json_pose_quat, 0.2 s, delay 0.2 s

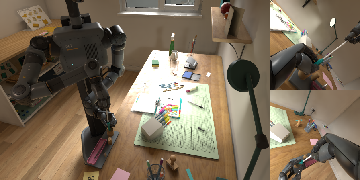R 418 57 239, 0 0 -100, 99 11 0, 0, tips 17 40 124, 24 54 124, 6 50 124, -13 40 63. L 410 53 85, 100 -10 0, -10 -100 -1, 7, tips 17 -34 123, 25 -58 124, 6 -58 124, -14 -43 56. Base. Camera 1155 15 863, -78 22 -59, 30 95 -5
{"right": {"position": [0.418, 0.057, 0.239], "rotation": [0.001, 0.666, 0.746, 0.002], "gripper": 0.000, "thumb": [0.017, 0.040, 0.124], "index": [0.024, 0.054, 0.124], "middle": [0.006, 0.050, 0.124], "ring": [-0.013, 0.040, 0.063]}, "left": {"position": [0.410, 0.053, 0.085], "rotation": [0.031, 0.708, -0.037, 0.705], "gripper": 0.007, "thumb": [0.017, -0.034, 0.123], "index": [0.025, -0.058, 0.124], "middle": [0.006, -0.058, 0.124], "ring": [-0.014, -0.043, 0.056]}, "base": [0.000, 0.000, 0.000]}

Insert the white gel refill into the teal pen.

{"right": {"position": [0.418, 0.058, 0.232], "rotation": [0.001, 0.665, 0.747, 0.002], "thumb": [0.017, 0.042, 0.123], "index": [0.024, 0.052, 0.124], "middle": [0.006, 0.048, 0.124], "ring": [-0.013, 0.040, 0.064]}, "left": {"position": [0.409, 0.052, 0.085], "rotation": [0.032, 0.708, -0.036, 0.705], "gripper": 0.000, "thumb": [0.020, -0.059, 0.113], "index": [0.024, -0.049, 0.120], "middle": [0.006, -0.041, 0.114], "ring": [-0.013, -0.043, 0.056]}}
